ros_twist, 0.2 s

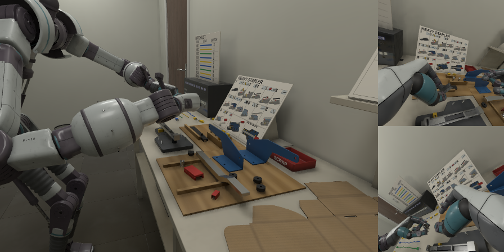R 637 -204 189, -15 95 -26, 99 15 -2, 15, tips 22 33 153, 23 83 155, 9 55 93. L 617 -31 136, 18 -72 -66, -97 -24 -1, 0, tips 22 -44 154, 24 -74 155, 9 -54 85. Camera 533 -1143 385, 14 95 -30, 99 -14 0

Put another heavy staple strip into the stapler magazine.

right_twist: {linear: {x: -0.041, y: -0.082, z: 0.008}, angular: {x: -0.66, y: -0.13, z: 0.03}}
right_gripper: {position: 0.015}
right_thumb: {thumb_x: 0.000, thumb_y: 0.000, thumb_z: 0.000}
right_index: {index_x: 0.000, index_y: 0.000, index_z: 0.000}
right_middle: {middle_x: 0.000, middle_y: 0.000, middle_z: 0.000}
left_twist: {linear: {x: -0.025, y: -0.029, z: -0.005}, angular: {x: 0.67, y: 0.13, z: 0.01}}
left_gripper: {position: 0.000}
left_thumb: {thumb_x: 0.000, thumb_y: 0.000, thumb_z: 0.000}
left_index: {index_x: 0.000, index_y: 0.000, index_z: 0.000}
left_middle: {middle_x: 0.000, middle_y: 0.000, middle_z: 0.000}
